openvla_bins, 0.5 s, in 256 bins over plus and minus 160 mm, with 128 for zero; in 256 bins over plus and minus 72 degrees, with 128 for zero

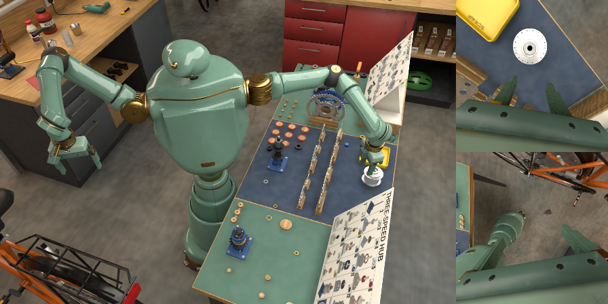R -498 53 1196, 8 68 73, -99 15 -4, 110. L 577 61 1471, 7 67 74, 15 72 -68, 56. Base. Camera 2143, -8 -68 -73

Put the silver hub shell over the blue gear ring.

128 128 128 128 128 128 255 168 129 156 128 129 129 129 128 128 128
